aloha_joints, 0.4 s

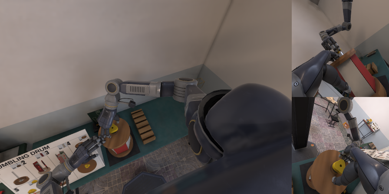R joints 33 59 -89 79 95 -76 -78, 409 -49 274, 0 -1 -100, -48 88 -1, 70, tips 15 5 124, 24 90 126, 6 90 126, -10 41 66, -21 39 59. L joints 4 8 15 54 84 -97 -120, 386 58 194, 14 -79 -59, -10 59 -80, 96, tips 15 12 123, 21 -105 124, 4 -106 125, -12 -107 122, -28 -104 102. Torso joints 794. Base. Camera 94 -43 887, 50 -34 -79, -56 -83 0
[0.075, 0.132, 0.260, 0.937, 1.471, -1.700, -2.088, 1.00, 0.015, 0.012, 0.123, 0.021, -0.105, 0.124, 0.004, -0.106, 0.125, -0.012, -0.107, 0.122, -0.028, -0.104, 0.102, 0.585, 1.022, -1.550, 1.381, 1.652, -1.328, -1.364, 0.73, 0.015, 0.005, 0.124, 0.024, 0.090, 0.126, 0.006, 0.090, 0.126, -0.010, 0.041, 0.066, -0.021, 0.039, 0.059, 0.794, 0.000, 0.000, 0.000]

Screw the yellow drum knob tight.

[0.072, 0.128, 0.257, 0.939, 1.454, -1.683, -2.086, 0.92, 0.015, 0.012, 0.123, 0.021, -0.091, 0.127, 0.004, -0.098, 0.127, -0.012, -0.107, 0.122, -0.028, -0.104, 0.102, 0.238, 1.159, -1.565, 1.061, 1.771, -1.693, -2.059, 0.73, 0.015, 0.005, 0.124, 0.024, 0.089, 0.126, 0.006, 0.089, 0.126, -0.010, 0.041, 0.066, -0.021, 0.039, 0.059, 0.793, 0.000, 0.000, 0.000]
